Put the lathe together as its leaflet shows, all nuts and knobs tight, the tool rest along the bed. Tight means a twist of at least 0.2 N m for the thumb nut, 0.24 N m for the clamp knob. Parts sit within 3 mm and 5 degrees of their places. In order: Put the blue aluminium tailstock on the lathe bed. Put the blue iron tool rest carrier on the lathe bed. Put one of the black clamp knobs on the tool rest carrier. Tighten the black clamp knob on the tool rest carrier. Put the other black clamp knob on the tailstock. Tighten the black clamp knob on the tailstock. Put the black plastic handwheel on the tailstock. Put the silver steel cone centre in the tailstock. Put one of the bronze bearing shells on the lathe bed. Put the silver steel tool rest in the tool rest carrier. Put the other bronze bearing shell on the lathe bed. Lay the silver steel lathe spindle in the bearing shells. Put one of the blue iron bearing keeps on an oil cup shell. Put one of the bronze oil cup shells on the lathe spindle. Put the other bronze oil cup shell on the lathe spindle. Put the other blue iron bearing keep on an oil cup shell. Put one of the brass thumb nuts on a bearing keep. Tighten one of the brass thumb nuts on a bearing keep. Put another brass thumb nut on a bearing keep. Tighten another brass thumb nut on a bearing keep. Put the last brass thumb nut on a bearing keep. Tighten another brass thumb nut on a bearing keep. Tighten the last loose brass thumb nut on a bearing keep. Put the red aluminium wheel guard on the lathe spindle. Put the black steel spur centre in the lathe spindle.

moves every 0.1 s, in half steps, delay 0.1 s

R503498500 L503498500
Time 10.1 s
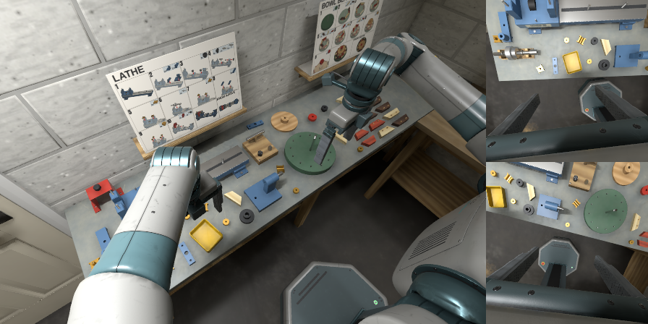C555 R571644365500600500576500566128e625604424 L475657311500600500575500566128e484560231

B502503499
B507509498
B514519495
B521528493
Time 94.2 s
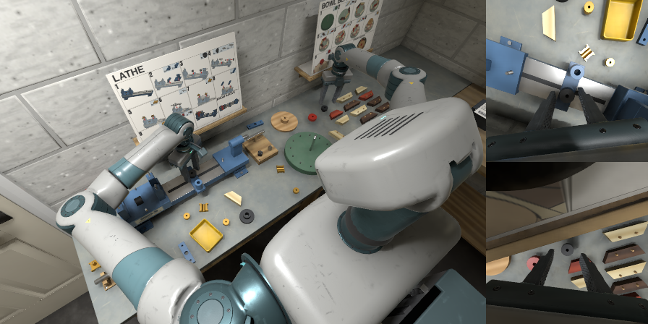C555 R612715497499600499599501517059e636627417 L456707381500600500460500408050e411643309

L500498497500418500500
L500500497500418500500
L500498497500420500500
L498498496500420500500
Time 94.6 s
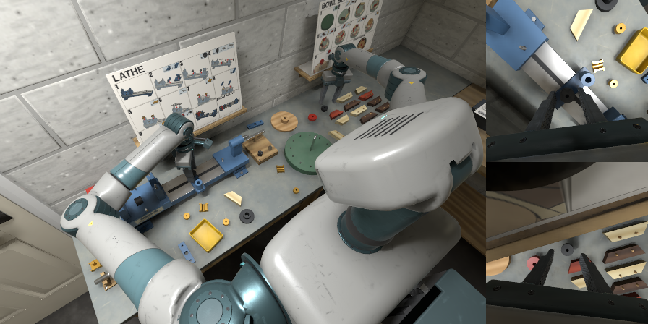C555 R612715497499600499599501517059e636627417 L456707381500600500506500400050e412646308

L498498496500420500500
L498498496502418501500
L500498497502418501500
L500498497500418500500
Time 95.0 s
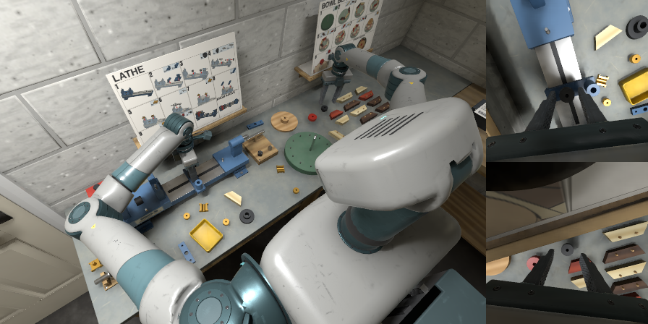C555 R612715497499600499599501517059e636627417 L455707381500600500550500414050e413649308

L500500497500420500500
L500498497500420500500
L500500497500420500500
L500498497500418500500
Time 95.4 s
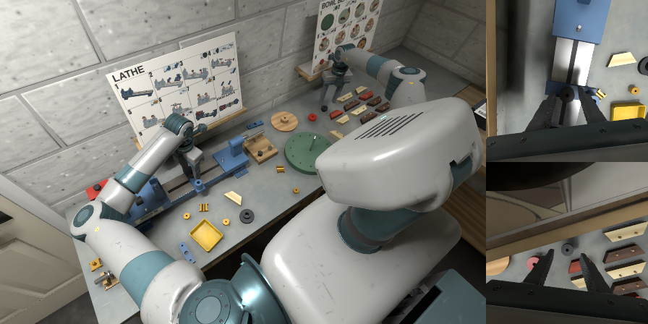C555 R612715497499600499599501517059e636627417 L455707381500600500584500445050e414652308

L500498497500418500500
L500498497500428500500
L500500497500452500500
hold
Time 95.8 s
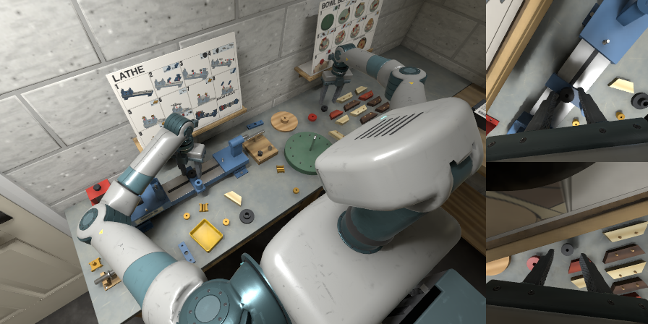C555 R612715497499600499599501517059e636627418 L456707381500600500599500486050e416656307

hold
hold
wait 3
L500498497500500500495
hold
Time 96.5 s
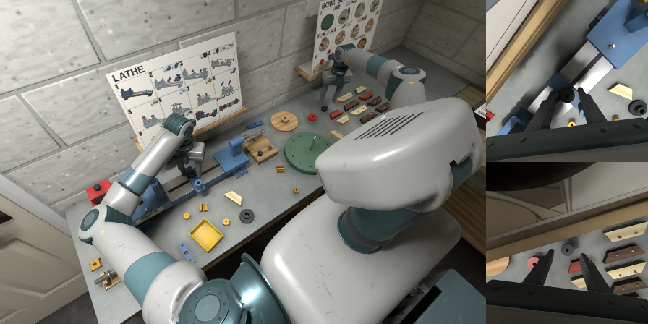C555 R612715497499600499599501517059e636627418 L455707381500600500600500492050e416657307

L500498497500500500495
hold
L500498497500500500495
hold
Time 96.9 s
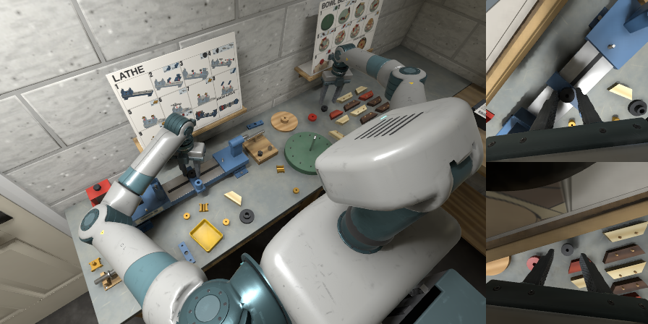C555 R612715497499600499599501517059e636627418 L455707381500600499600500493040e416657308

L500498497502500501495
hold
L498498496500500500495
hold
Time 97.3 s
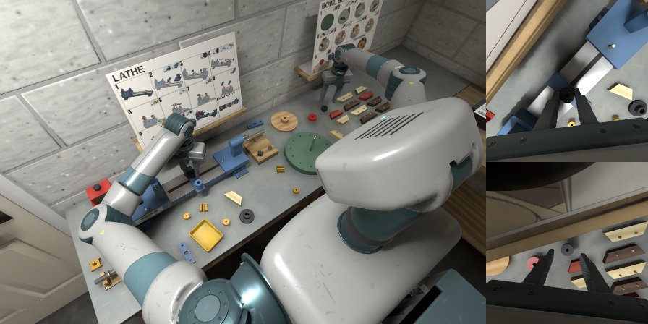C555 R612715497499600499599501517059e636627418 L455707381499600500600501492033e416657308

L498498496500500500500
hold
hold
L500498497
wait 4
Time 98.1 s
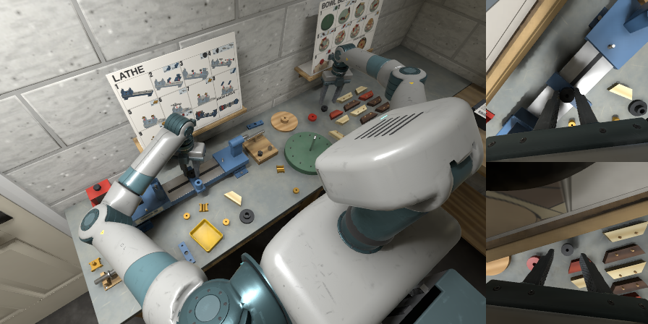C555 R612715497499600499599501517059e636627417 L455707381499600500600500492032e416657308

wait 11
L500498497500512500500
L500498497500544500500
L500498497500574500500
L500498497500596500500
L500498497500602500500
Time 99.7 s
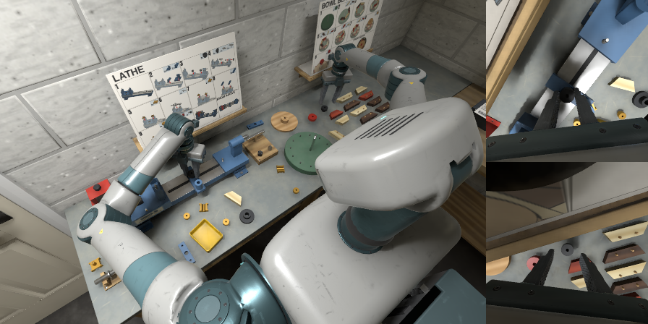C555 R612715497499600499599501517059e636627418 L455707381499600500596500474032e416655308

L498498496500604500500
L498498496500604500500
L498498496500604500500
L500498497500604500500
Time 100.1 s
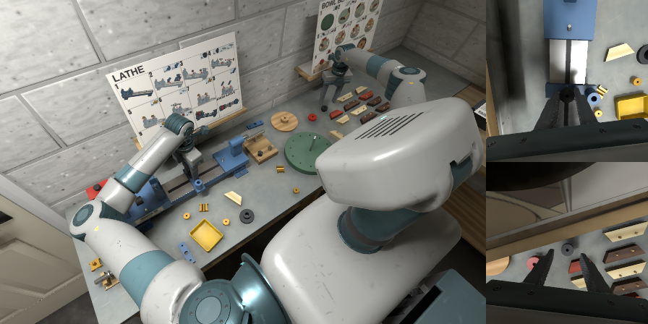C555 R612715497499600499599501517059e636627418 L455707381499600500566500425032e414651308

L500498497500606500500
L500498497500606500500
L500498497500606500500
L500498497500604500500
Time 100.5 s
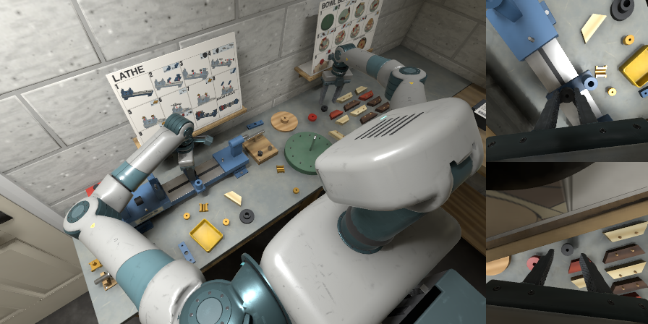C555 R612715497499600499599501517059e636627418 L455707381500600500512500401032e412648308

L500498497500604500500
L500498497500604500500
L500498497500604500500
L500498497499604502500
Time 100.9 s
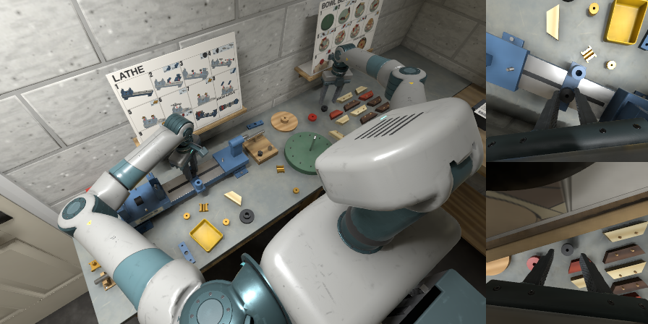C555 R612715497499600499599501517059e636627418 L455707381500600501454500411032e411644308

L500498497499606502500
L500498497499606502500
L500498497500606500500
L500498497500604500500
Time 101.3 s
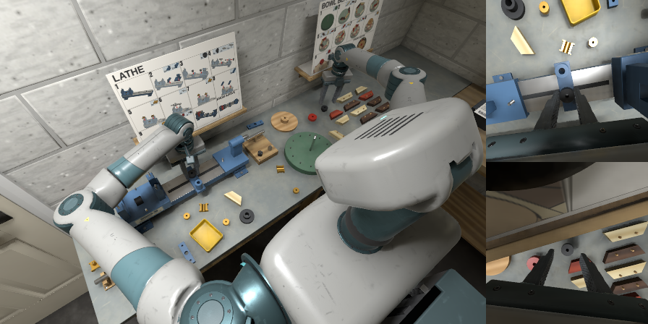C555 R612715497499600499599501517059e636627418 L455707381500600500412500453032e410641309

L500498497500592500500
L500498497500562500500
hold
hold
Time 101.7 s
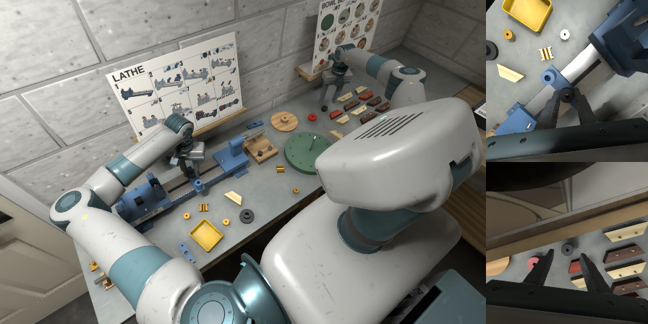C555 R612715497499600499599501517059e636627417 L455707381500600500400500503032e410638309

hold
hold
L500498497500500500518
hold
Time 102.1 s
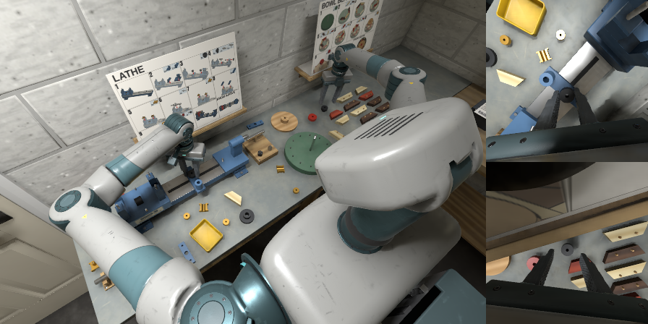C555 R612715497499600499599501517059e636627417 L455707381500600500400500508032e409638309

hold
hold
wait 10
L500498497500490500500
L500498497500466500500
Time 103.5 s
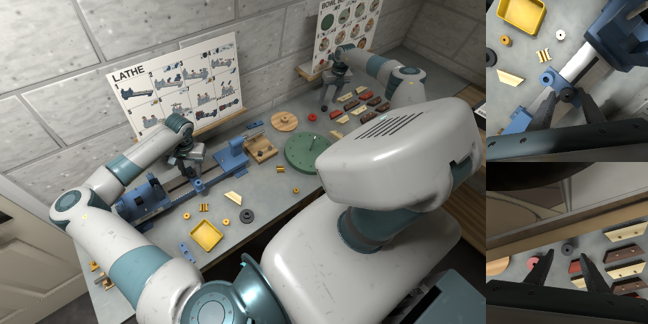C555 R612715497499600499599501517059e636627417 L455707381500600500400500508050e410638309

L500498497500442500500
L500498497500426500500
L500498497502422501500
L500498497502420501500
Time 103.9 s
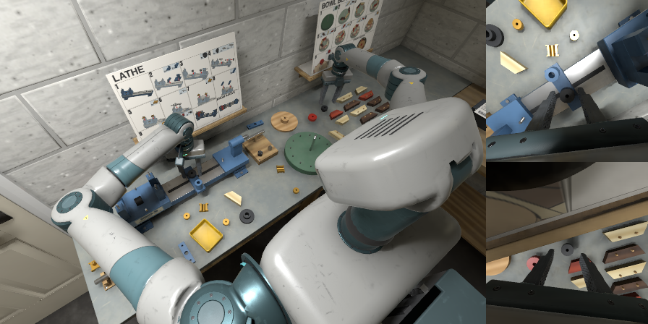C555 R612715497499600499599501517059e636627417 L455707381500600500403500476050e410640309

L500498497502420501500
L500500497500418500500
L498498499500418500500
L497500497500418500500
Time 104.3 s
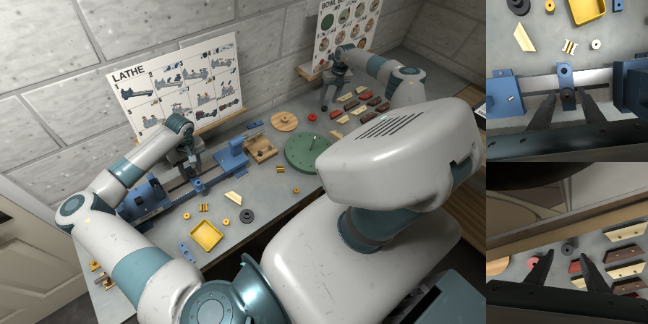C555 R612715497499600499599501517059e636627417 L456707381499600500424500436050e411642309

L497498497500420500500
L498498496500420500500
L501498496500420500500
L501498496502418501500
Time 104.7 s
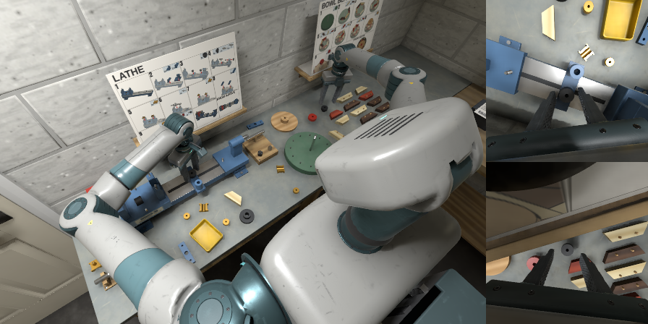C555 R612715497499600499599501517059e636627417 L455707381500600500460500408050e411645308

L501498496502418501500
L500500497502418501500
L500498497500420500500
L500498497500420500500
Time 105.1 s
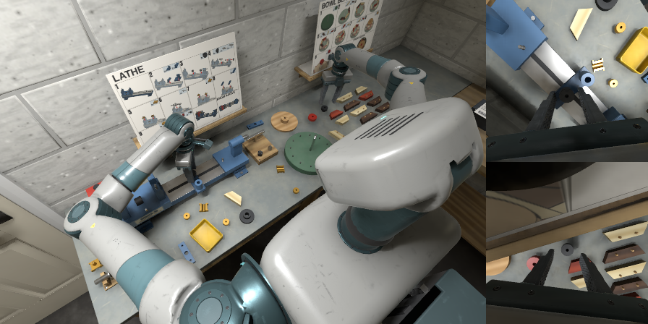C555 R612715497499600499599501517059e636627417 L455707381499600500506500400050e412648308

L500498497500420500500
L500500497500418500500
L500498497500418500500
L500498497500418500500
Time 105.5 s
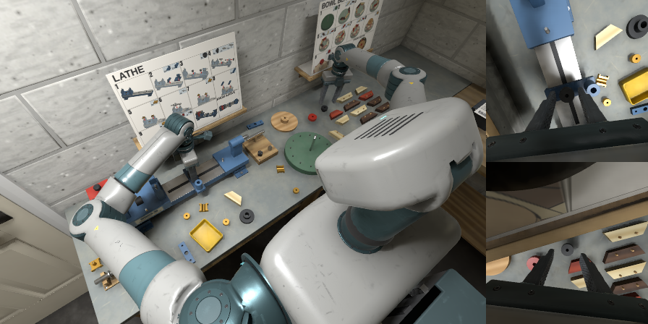C555 R612715497499600499599501517059e636627417 L455707381499600500550500414050e414652308

L500498497500420500500
L498498499502420501500
L498498499502420501500
L500500497500418500500
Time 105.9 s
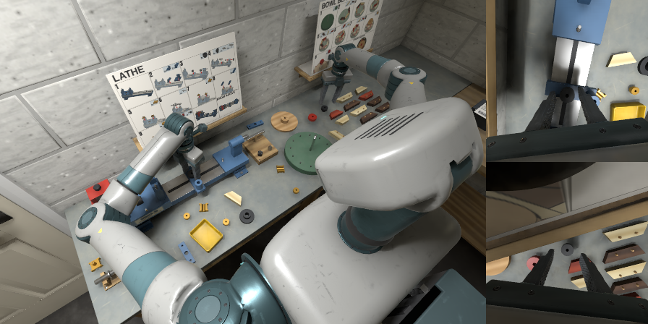C555 R612715497499600499599501517059e636627418 L455707381499600500584500445050e416655308

L500498497500418500500
L500498497500428500500
L501498496500452500500
hold
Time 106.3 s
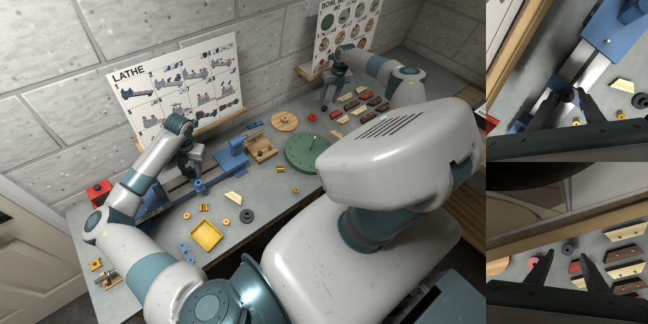C555 R612715497499600499599501517059e636627418 L455707381500600499599500486050e418659308

hold
hold
hold
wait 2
L498500499500500500495
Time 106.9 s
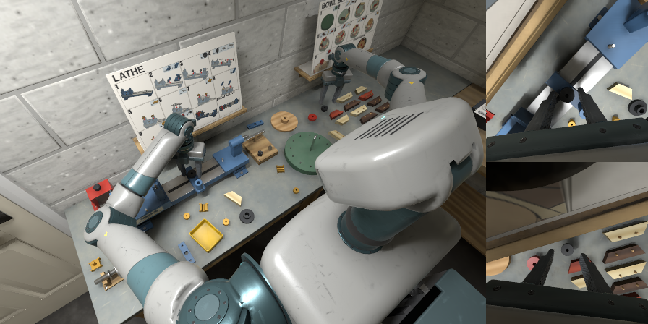C555 R612715497499600499599501517059e636627418 L455707381500600499600500492050e418660307

hold
L500498497500500500495
L500498497
L500498497500500500495
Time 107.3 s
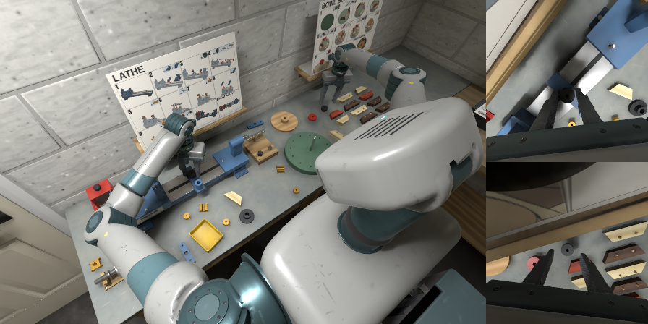C555 R612715497499600499599501517059e636627418 L455707381500600499600500492040e418660308

hold
L500498497502500501495
hold
L498498496501500498495
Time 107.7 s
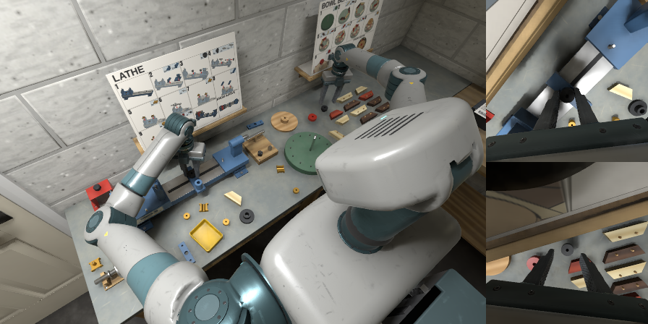C555 R612715497499600499599501517059e636627418 L455707381499600499600501492033e418660308

hold
L498498496500500500500
hold
L500498497
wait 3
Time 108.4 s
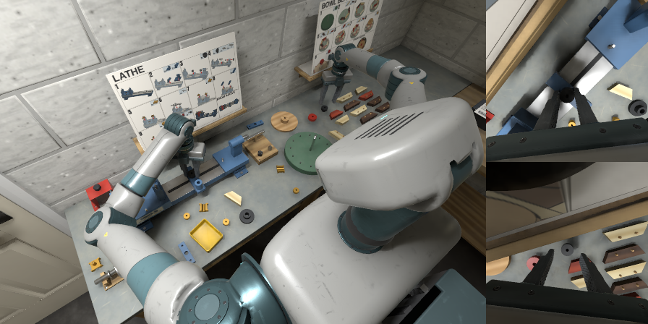C555 R612715497499600499599501517059e636627417 L455707381500600499600500492032e418660307

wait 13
L500498497500512500500
L500498497500544500500
L500498497500574500500
L500498497500596500500
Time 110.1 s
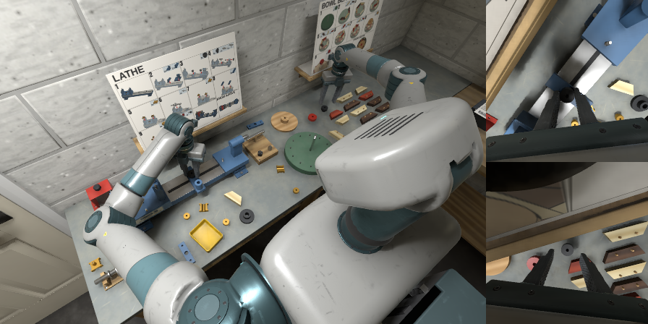C555 R612715497499600499599501517059e636627418 L455707381500600499598500480032e418659308

L500498497500602500500
L500498497500604500500
L500498497500604500500
L498498496500604500500
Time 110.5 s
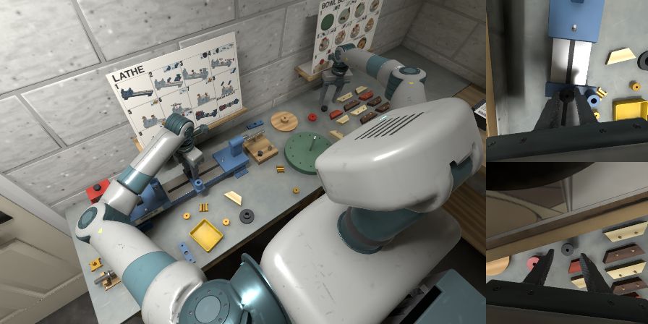C555 R612715497499600499599501517059e636627418 L456707381499600500571500430032e416655308

L498498496500604500500
L498498496500606500500
L500498497500606500500
L500498497500606500500
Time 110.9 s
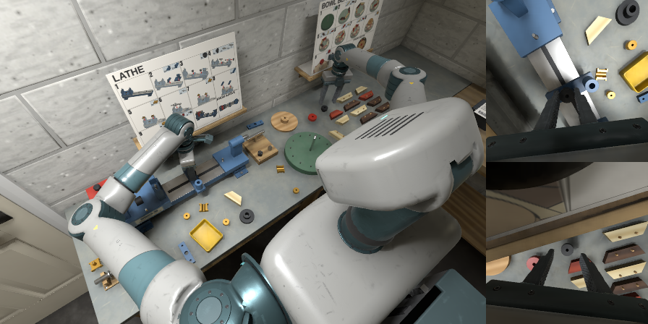C555 R612715497499600499599501517059e636627417 L456707381499600500519500402032e413651308

L500498497500604500500
L500498497500604500500
L500498497500604500500
L500498497500604500500
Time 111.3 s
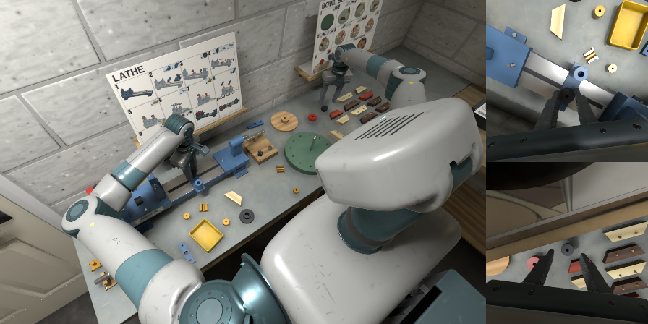C555 R612715497499600499599501517059e636627418 L456708381499600500461500408032e412647308

L500498497500604500500
L500498497499606502500
L500498497499606502500
L500498497500606500500
